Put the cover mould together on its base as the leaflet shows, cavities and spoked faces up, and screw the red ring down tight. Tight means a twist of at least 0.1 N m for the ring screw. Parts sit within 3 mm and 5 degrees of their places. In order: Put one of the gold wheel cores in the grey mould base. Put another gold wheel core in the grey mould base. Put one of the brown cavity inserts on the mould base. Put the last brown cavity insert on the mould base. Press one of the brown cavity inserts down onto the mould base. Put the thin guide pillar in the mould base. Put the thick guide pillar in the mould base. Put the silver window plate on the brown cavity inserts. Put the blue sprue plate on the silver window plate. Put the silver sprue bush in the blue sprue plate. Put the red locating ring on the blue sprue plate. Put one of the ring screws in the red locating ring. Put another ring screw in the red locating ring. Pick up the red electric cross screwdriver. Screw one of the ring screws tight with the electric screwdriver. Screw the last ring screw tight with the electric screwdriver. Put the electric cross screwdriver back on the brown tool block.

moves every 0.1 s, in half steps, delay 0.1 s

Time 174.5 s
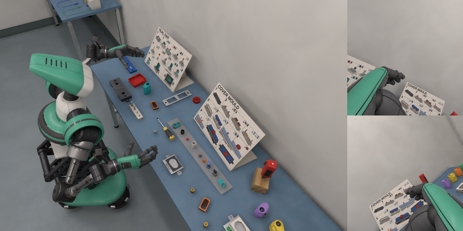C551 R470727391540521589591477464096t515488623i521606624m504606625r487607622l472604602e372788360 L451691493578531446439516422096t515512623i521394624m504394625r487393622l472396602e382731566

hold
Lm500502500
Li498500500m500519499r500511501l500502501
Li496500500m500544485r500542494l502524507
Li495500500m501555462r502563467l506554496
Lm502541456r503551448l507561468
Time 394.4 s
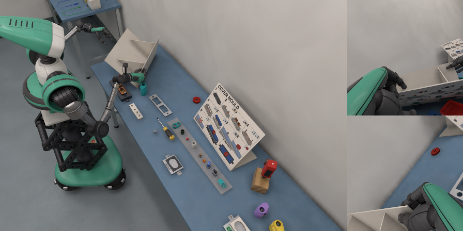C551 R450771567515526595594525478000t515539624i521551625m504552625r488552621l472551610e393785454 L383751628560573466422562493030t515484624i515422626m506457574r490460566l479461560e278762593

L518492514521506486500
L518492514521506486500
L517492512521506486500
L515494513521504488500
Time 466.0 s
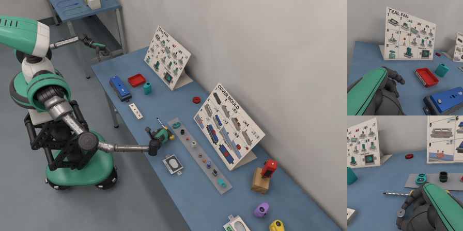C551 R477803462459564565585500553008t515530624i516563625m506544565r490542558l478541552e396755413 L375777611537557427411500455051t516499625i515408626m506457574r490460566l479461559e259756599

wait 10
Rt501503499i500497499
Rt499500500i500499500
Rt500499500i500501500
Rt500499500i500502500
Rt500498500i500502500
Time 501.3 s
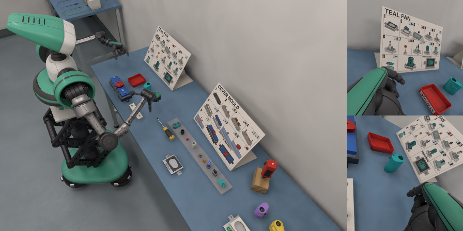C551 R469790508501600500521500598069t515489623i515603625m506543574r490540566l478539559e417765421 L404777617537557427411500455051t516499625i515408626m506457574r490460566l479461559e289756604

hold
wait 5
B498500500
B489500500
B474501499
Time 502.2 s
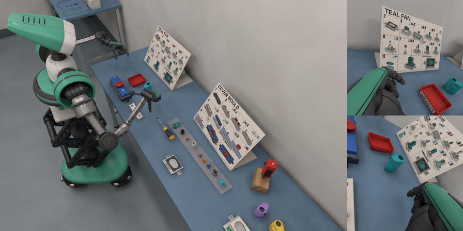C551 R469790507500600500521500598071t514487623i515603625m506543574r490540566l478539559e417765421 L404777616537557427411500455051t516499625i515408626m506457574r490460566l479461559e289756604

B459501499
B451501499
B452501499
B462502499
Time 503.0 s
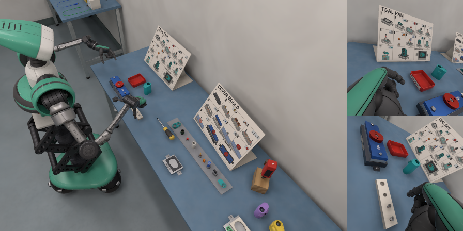C551 R448790495500600500522500598071t515487623i515603625m506543574r490540566l478539559e396765408 L384777604537557427411500455051t516499625i515408626m506457574r490460566l479461559e268756592

hold
hold
hold
hold
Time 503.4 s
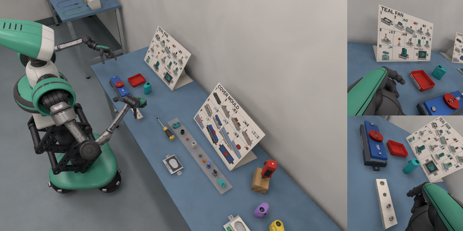C551 R448790494501600500522500598071t515487623i515603625m506543574r490540566l478539559e396765408 L383777603537557427411500455051t516499625i515408626m506457574r490460566l479461559e268756592

hold
hold
hold
hold
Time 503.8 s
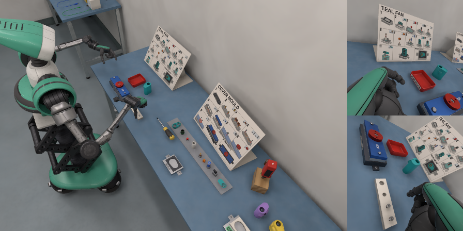C551 R448790494500600500522500598071t515487623i515603625m506543574r490540566l478539559e396765408 L384777604537557427411500455051t516499625i515408626m506457574r490460566l479461559e268756592

hold
hold
hold
hold
hold
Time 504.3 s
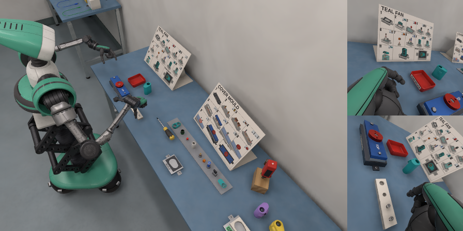C551 R448790494501600500522500598071t515487623i515603625m506543574r490540566l478539559e396765408 L384777604537557427411500455051t516499625i515408626m506457574r490460566l479461559e268756592

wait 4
R498500498t500507502i500498501
R496500496t500513502i500493501
Rt500515501i500488501
Rt500512497i500488497
Rt500510491i500490492
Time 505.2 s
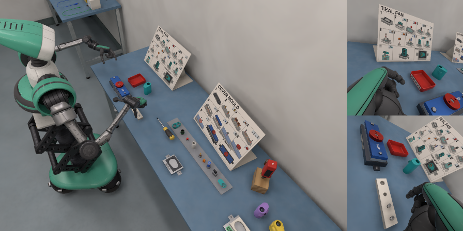C551 R448790494501600500522500598052t515501625i515593626m506543574r490540566l478539559e395765407 L383777604537557427411500455051t516499625i515408626m506457574r490460566l479461559e268756592

Rt501512484i500490485
Rt501509485i501490485
Rt501510490i501490490
Rt501511496i502490496
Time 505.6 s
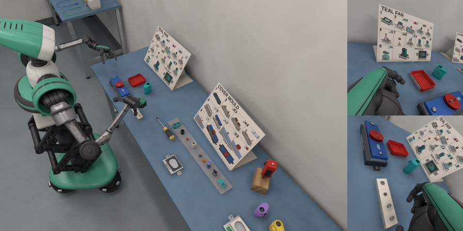C551 R448790494501600500522500598032t516514610i515579611m506543574r490540566l478539559e395765407 L384777604537557427411500455051t516499625i515408626m506457574r490460566l479461559e268756592

Rt501507499i501494499
Rt501503500i501495500
Ri500496500
hold
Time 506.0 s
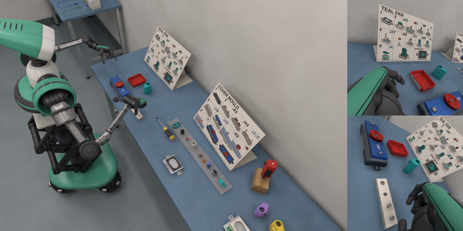C551 R448790494501600500522500598018t517523606i517570607m506543574r490540566l478539559e395765407 L384777604537557427411500455051t516499625i515408626m506457574r490460566l479461559e268756592

Rt500502500i500498500
Rt500503500i500500501
R500504500t500503499i501497499m500500499r500500499
R502516500t500500499i500499500m500501500r500501500
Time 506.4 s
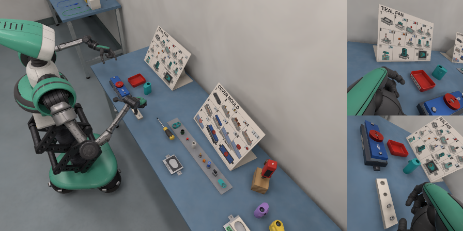C551 R448790494501600500522500598015t517525607i517567608m506543574r490540566l478539559e395765407 L384777604537557427411500455051t516499625i515408626m506457574r490460566l479461559e268756592

R502532500500502502500t500502499i500497499m500500499r500501499l501500499
R504546498t500501500i499501500m500500501r500500501l501500500
R506552497i500499499m500499500r500500499
R504548500t500500501i500501501m500500501r500500501
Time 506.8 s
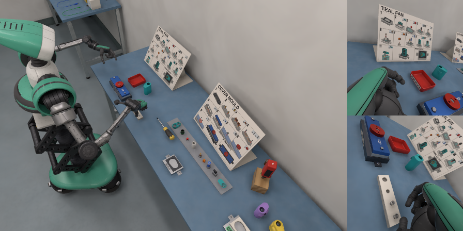C551 R448797494500600500523500597012t517527606i517566607m506543574r490540566l479539559e394767407 L384777604537557427411500455051t516499625i515408626m506457574r490460566l479461559e268756592

R500540500t500502501i500497501
R500528500t500505501i500496501
R500518500i501495500
R500508500i501494500
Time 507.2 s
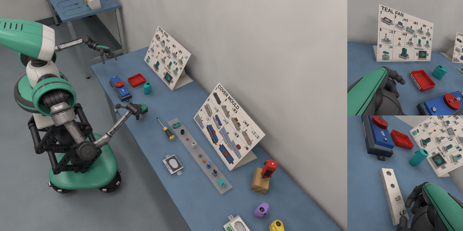C551 R448805494500600500523500597008t517530607i518563608m506543574r490540566l479539559e391768408 L384777604537557427411500455051t516499625i515408626m506457574r490460566l479461559e268756592

Rt501502499i501494499
R500500500t500502499i500494499
Rt500502500i500495500
Rt500503500i501495500
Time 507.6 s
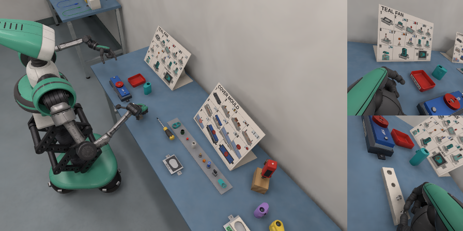C551 R448805494500600500523500597002t518533606i519556608m506543574r490540567l479539559e391768408 L384777604537557427411500455051t516499625i515408626m506457574r490460566l479461559e268756592

Rt500500499i500499499r500500499
Rt501502498i501498498m500500498r500500497l500500498
Rm500500497
Rt500504499i500497499
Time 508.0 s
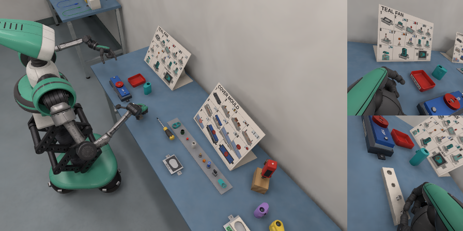C551 R448805494500600500523500597000t518534606i519555608m506543573r490540565l479539558e391768408 L383777604537557427411500455051t516499625i515408626m506457574r490460566l479461559e268756592

Rt500501499i500498499m500499500
Rt500499500i500499500m500500502r500500502l500500501
Rt500498501i500501500
Rt500497500i500502499
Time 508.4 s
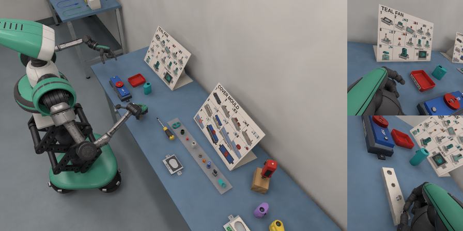C551 R448805494500600500523500597000t518534606i519555608m506543573r490540565l479539558e391768408 L383777604537557427411500455051t516499625i515408626m506457574r490460566l479461559e268756592

Rt500496501i500503500
Ri499505500
Rt500499500i499505500l500500501
Rt500501500i499504500
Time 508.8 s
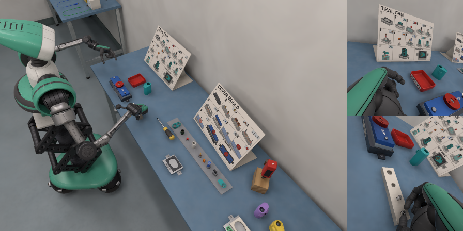C551 R448805494500600500523500597007t518530607i518560608m506543574r490540566l478539559e391768408 L384777604537557427411500455051t516499625i515408626m506457574r490460566l479461559e268756592

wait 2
R500500500
R502502500500498500500t500501500
R502502502t500505500i501495500
hold
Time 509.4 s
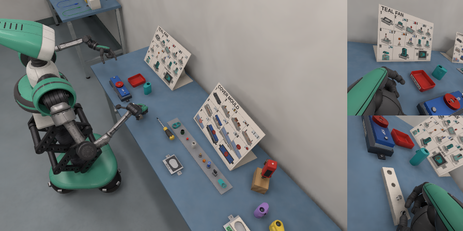C551 R449806494500600500522500598006t518531607i518562608m506543574r490540566l478539559e391768408 L383777604537557427411500455051t516499625i515408626m506457574r490460566l479461559e268756592

R500500500
Rt500502500i500495500
Rt500499499i500499499
Rt500501498i500497498m500500497r500500497l501500498
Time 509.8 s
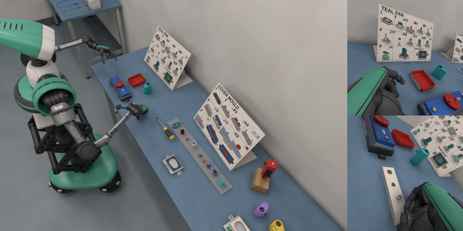C551 R449806494500600500522500598000t518535607i518557608m506543574r490540566l478539559e391768408 L383777604537557427411500455051t516499625i515408626m506457574r490460566l479461559e268756592

hold
Rt500504498i500497499m500500497r500500497l501500497
Rm500500497r500500497
Ri500497499m500500497l501500498
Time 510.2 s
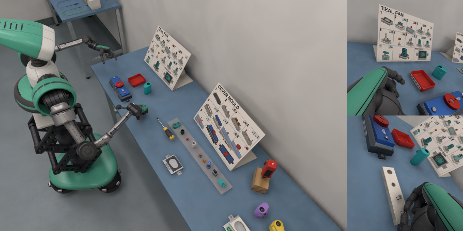C551 R449806494500600500522500598000t518535606i519556607m506544571r490540563l479539557e391768408 L384777604537557427411500455051t516499625i515408626m506457574r490460566l479461559e268756592

Rm500500497r500500497l500500498
Rm500500497r500500497l500500498
Rm500500497l500501498
hold
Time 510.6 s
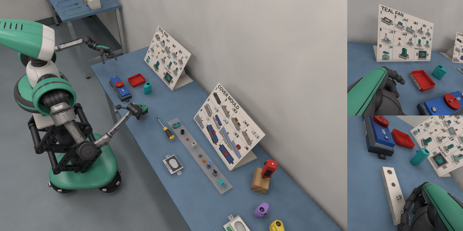C551 R449806494500600500522500598000t517535606i519556607m506544567r490540560l479539555e391768408 L383777604537557427411500455051t516499625i515408626m506457574r490460566l479461559e268756592

Ri501496499m500501498r500501499l500501499
Rt500502499i500497499m500501499
Rt500501500i500499500m500500501
Rt500499500i500501500r500499501l500499501
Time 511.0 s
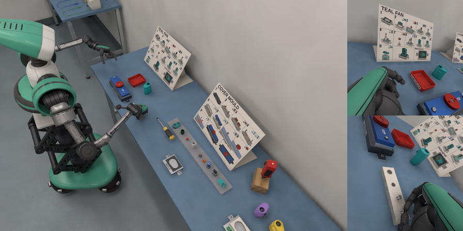C551 R449806494500600500522500598000t517535606i519556607m507545564r490541558l478541553e391768408 L383777604537557427411500455051t516499625i515408626m506457574r490460566l479461559e268756592

Rt500499500i500502500
Rt500497501i500503500
Rt500497501i499503499
Rt500497500i499504500
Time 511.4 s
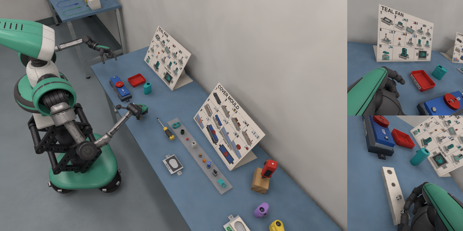C551 R449806494500600500522500598003t517533606i519558608m507544566r490540559l478540554e391768408 L384777604537557427411500455051t516499625i515408626m506457574r490460566l479461559e268756592

Rt500499500m500499504r500500502l501500502
Rm500500506
Ri500501500m500500506r500501504l500500502
Ri500501500m500500504r500501504l500500502
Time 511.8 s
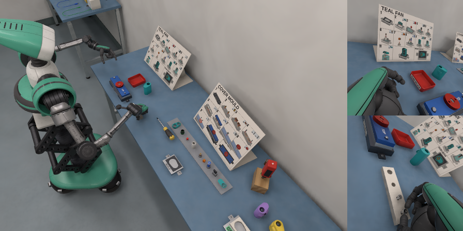C551 R449806494500600500522500598006t517532606i518562608m507543569r490540561l479539555e391769408 L384777604537557427411500455051t516499625i515408626m506457574r490460566l479461559e268756592

R500502500m500500502
Rt500503500i500497500m500500502r500500503l500500503
R500502500t500505500i500495500
hold
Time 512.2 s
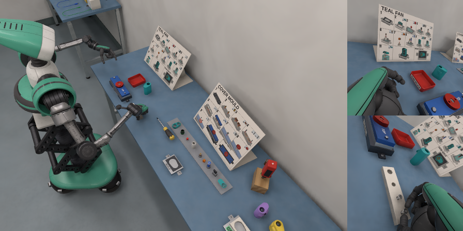C551 R449806494500600500522500598005t517532606i518562608m507543573r490540565l479539558e391769408 L384777604537557427411500455051t516499625i515408626m506457574r490460566l479461559e268756592

Ri500495500
Rt500497500i500499500
Rt501500498i501498498m500500499r500500498l501500499
Rt501502498i501497498m500500497r500500497l501500497
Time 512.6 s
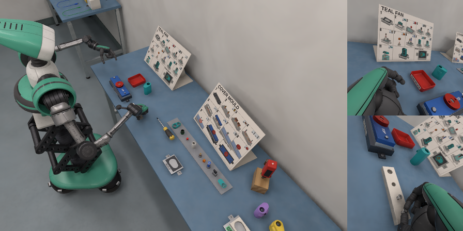C551 R449806494500600500522500598001t517534607i518558608m507543574r490540566l478539559e391769408 L383777604537557427411500455051t516499625i515408626m506457574r490460566l479461559e268756592

Rt501504498
Rt500503499m500500497r500500497l500500497
Rt500503499i500497499m500500497r500500497l500500498
Rm500500497l500500498
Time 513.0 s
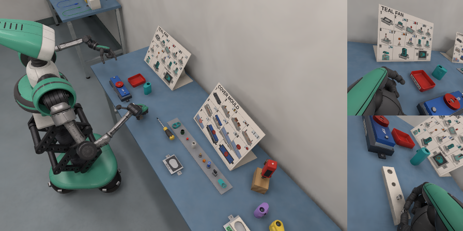C551 R449806494500600500522500598000t518535605i519557607m507543571r491540563l479539556e391769408 L384777604537557427411500455051t516499625i515408626m506457574r490460566l479461559e268756592

Rt500503499m500500497r499500497l500501498
Rm500500497l500501498
hold
Rm500501498r500501498l500501498
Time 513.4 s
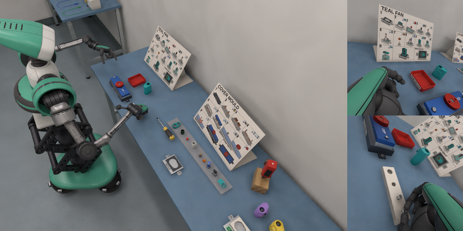C551 R449806494500600500522500598000t518535606i519557607m507543567r490540559l478540554e391769408 L384777604537557427411500455051t516499625i515408626m506457574r490460566l479461559e268756592

hold
R500488500
R498470500i501496499m500500499r500502499
R491448511
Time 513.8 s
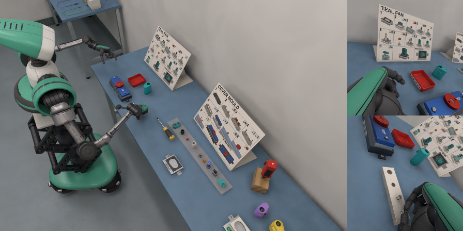C551 R449805494500600500522500598000t517535606i519557607m507544565r490541557l478541552e391768408 L384777604537557427411500455051t516499625i515408626m506457574r490460566l479461559e268756592

R482430526
R469422547
R456422567
R446440582e530514561
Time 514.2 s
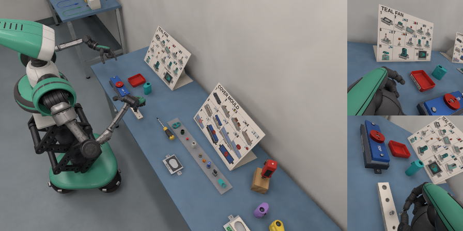C551 R444791501500600500522500598000t517535606i519556608m507544564r490543557l478541552e396767410 L384777604537557427411500455051t516499625i515408626m506457574r490460566l479461559e268756592

R439460591e525522574
R433480597e518524581
R434490599e512522583
R434494601t501504499e505520588
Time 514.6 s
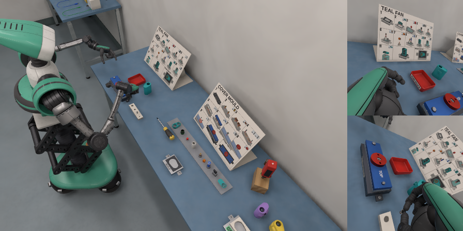C551 R431784522500600500522501598000t518536605i519554607m507544564r490543557l478541552e402772428 L384777604537557427411500455051t516499625i515408626m506457574r490460566l479461559e268756592

R434498601
R435498595i500498499r500500501l501500501
R441498588t500504499i500497499
R447500578
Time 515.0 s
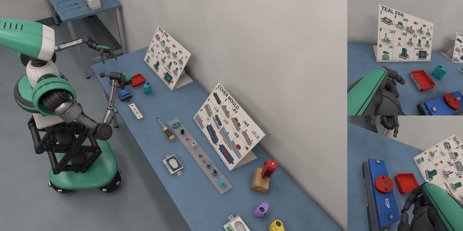C551 R420784540499600499522501598000t518536606i519555607m507544564r490543557l479541552e402774442 L384777604537557427411500455051t516499625i515408626m506457574r490460566l479461559e268756592

R456502567
R469510547
R481520528
R491520511t500503498i500498499m500500501
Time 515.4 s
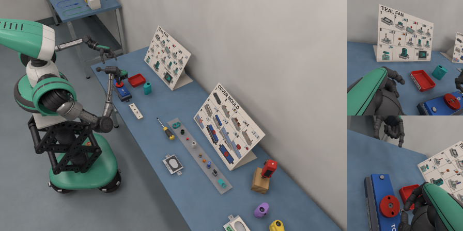C551 R412786552499600499522501598000t518536607i519554608m507544564r490543558l479541553e401775454 L383777604537557427411500455051t516499625i515408626m506457574r490460566l479461559e268756592

Ri500499499m500500502r500499501l500499501
R500502500m500500503r500499502
Rl500499502
Ri500498500
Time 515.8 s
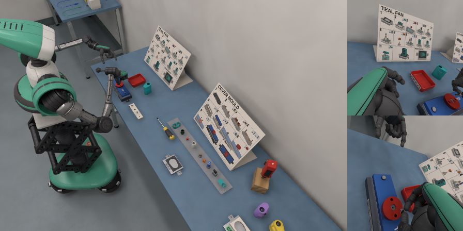C551 R411788553500600500522500598000t517536607i519555607m507544567r490542559l479540553e400775455 L384777604537557427411500455051t516499625i515408626m506457574r490460566l479461559e268756592

hold
R500500500498500502500
R500500500494500505500
R500500500493500507500
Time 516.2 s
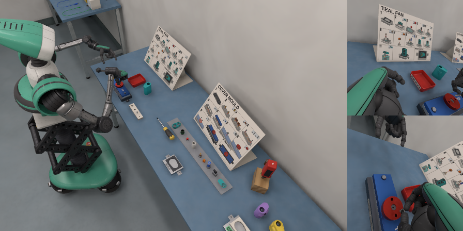C551 R411788553499600499522501598000t517536607i519555608m507544567r490542560l478540555e400775455 L383777604537557427411500455051t516499625i515408626m506457574r490460566l479461559e268756592

R500500500491500507500
R500502498489500509500i500498499m500500501
R500502500489500509500
R500498500504500498500t500501500
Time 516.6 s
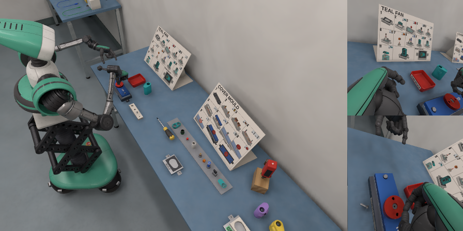C551 R411789553493599492522509597000t518539605i519553607m507544568r490542560l478540555e401774458 L384777604537557427411500455051t516499625i515408626m506457574r490460566l479461559e268756592

hold
hold
Ri500498500
hold
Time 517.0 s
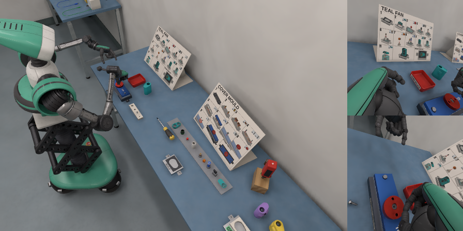C551 R411788553495600495522506597000t518539605i519552607m507544568r490542560l478540555e401774457 L383777604537557427411500455051t516499625i515408626m506457574r490460566l479461559e268756592

R504500498500502500500t500500501i500500499 L504500498t500497500i500503500
R511498487500504504500t499492502i499509501m500500502r500500502l500500502 L515498488504496502500t500491500i500509500
R519494474503508510500t499482502i498516500r500499505 L528494477511492505500t500489500i500510500
R532492459506514518500t498481500i498519500m499500502 L545492463515490509500t500490500i500510500
R541492448508518521500t498485500i498518500m499500505r500499503l500500502 L558492452519488512500t500490500i500511500
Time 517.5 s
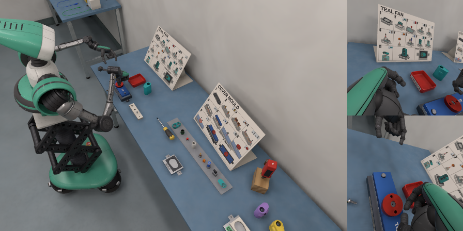C551 R413788550490599496525506597011t517528608i518564608m507544570r490541563l478540556e400775453 L387777601538561431412500452038t516490625i515417626m506457574r490460566l479461559e269754594

R548490439511520525500t499492500r500500502 L569490443521484514500t500491500i500511500
R552488435513522527500t500496500l500500502 L572490437524482516500t500491500i500513500e559508522
R553488430513524529500r500500501 L572490435524480516500t500491500
R553490430513524527500 L570490437524480516500t500490500i500507500
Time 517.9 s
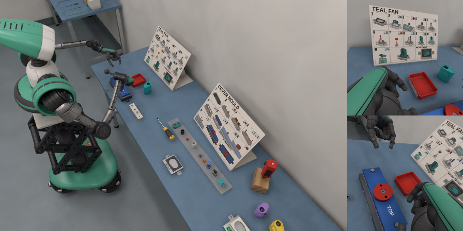C551 R421786539476597506537504593029t516517607i516578608m506544574r490540566l478540558e399776444 L399776591537573443417499445022t515480625i515429626m506457574r490460566l479461559e276752599

R551490431513522527500l501499501 L565488443521482514500t500497499i500506499
R552490433515522527500 L559490452518486514500i500503500
R551490431517522524500 L552494461515488513500t500499500i500502500
R551492431517524524500 L545496469513490511500t500492499i501507498m500500499r500500499l500500499
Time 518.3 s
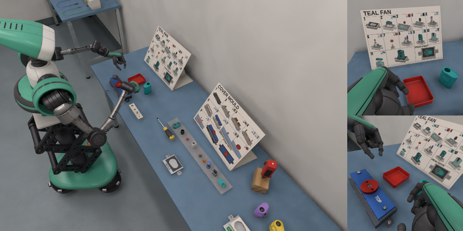C551 R431783526461589521551503586030t516516607i516578608m506544574r490540566l479539559e395777433 L412775580535584458424499435011t516473624i515437625m506457574r490460566l479461559e295761597

R549492431519524524500 L536496478509492507500t499500500i500499499m500500501r499500500l500501500
R549490431519522524500e472508477 L525496485507494505500t499498500i499498500m500500501r500500501
R547490431520522522500 L513498493r500500501l500500501
R546492435520522520500
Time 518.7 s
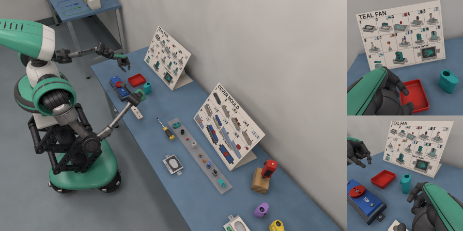C551 R442780510451576542566501575030t516516607i516578608m506544574r490540566l479539560e388779425 L419774575532589467428500430008t515471624i515438625m506457575r490460566l479461559e309764594

R542494439518520518500
R537492446516518517500
R532494455513514513500
R526496463513512511500
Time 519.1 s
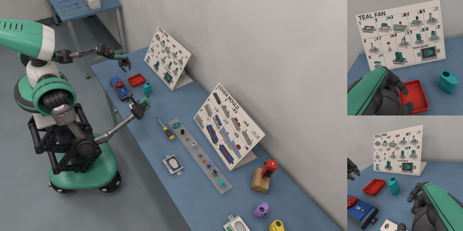C551 R449778500450565557575500566030t516516607i516578608m506544574r490540566l479539560e385780423 L420774575532589467428500430008t515469624i515437625m506457575r490460567l479461560e309764594

R519496472511510507500
R512496481507506505500
R505498491
hold
